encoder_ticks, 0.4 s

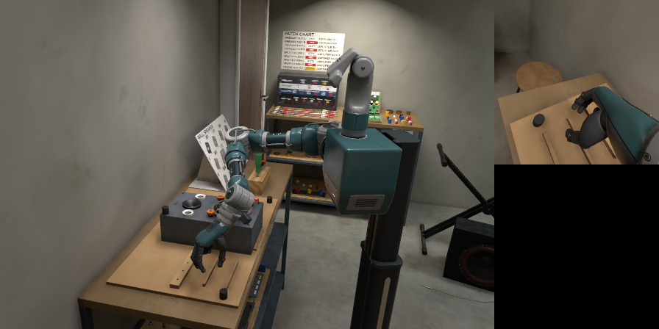R joints 80 28 -104 115 37 -63 88, 475 71 89, -4 13 -99, 96 29 0, 40, tips 15 19 124, 24 74 126, 7 75 126, -10 40 66, -22 40 59. Torso joints 761. Base. Camera 469 1100 836, -9 -92 -37, -100 8 2
2963,2370,869,3360,2466,1326,3053,40,15,19,124,24,74,126,7,75,126,-10,40,66,-22,40,59,761,0,0,2048

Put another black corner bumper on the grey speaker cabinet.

2920,2291,858,3342,2420,1330,3081,40,15,19,124,24,74,126,7,75,126,-10,41,65,-22,40,59,761,0,0,2048
